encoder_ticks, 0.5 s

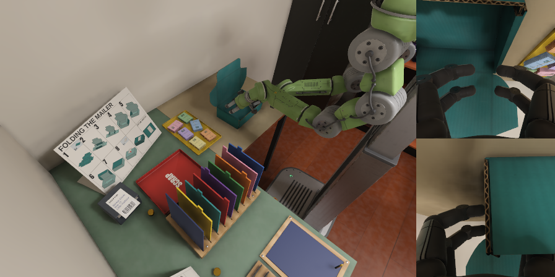R joints -28 -19 34 63 -23 -45 -30, 544 -56 816, 74 -2 -67, 2 100 0, 6, tips 18 -7 126, 18 16 128, -18 14 128, -18 -7 128. L joints -8 -30 51 71 12 -60 -66, 555 146 889, 65 -4 -76, 3 100 -3, 28, tips 18 22 130, 18 -22 130, -18 -22 130, -18 22 130. Torso joints 811. Base. Camera 61 930 1680, 42 -50 -76, -76 -64 0
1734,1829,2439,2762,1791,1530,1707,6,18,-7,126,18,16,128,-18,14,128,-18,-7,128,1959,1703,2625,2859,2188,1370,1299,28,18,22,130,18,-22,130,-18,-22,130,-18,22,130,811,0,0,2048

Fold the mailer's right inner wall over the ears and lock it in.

1733,1827,2439,2764,1789,1531,1710,0,19,-4,124,18,15,127,-18,-4,116,-18,9,116,1847,2109,2635,2452,2436,950,1556,15,18,16,130,18,-15,130,-18,-13,130,-18,13,131,811,0,0,2048
